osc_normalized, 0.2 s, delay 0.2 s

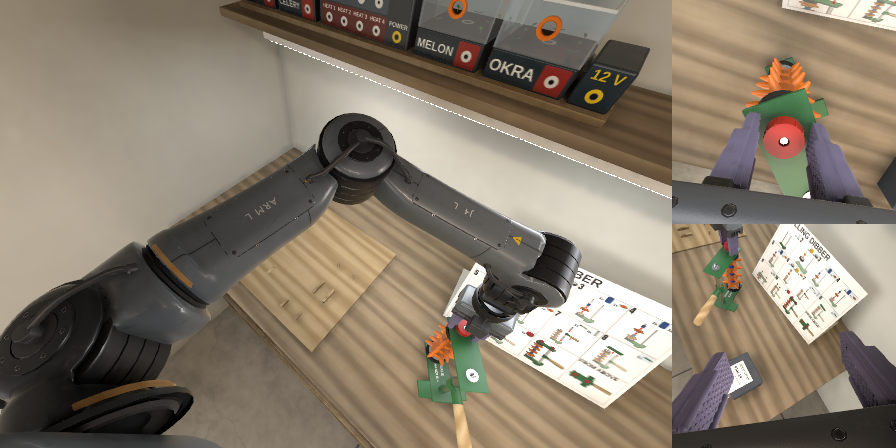R 542 -398 553, 30 66 -69, 94 -10 32, 94. L 536 77 226, 0 0 -100, 40 -92 0, 42. Base. Camera 199 63 839, 32 52 -79, 85 -53 0

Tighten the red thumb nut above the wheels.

[0.000, 0.000, 0.000, 0.000, 0.000, 0.000, -1.00, -0.003, 0.002, -0.004, 0.007, 0.009, 0.663, 0.11, 0.000, 0.000, 0.000]
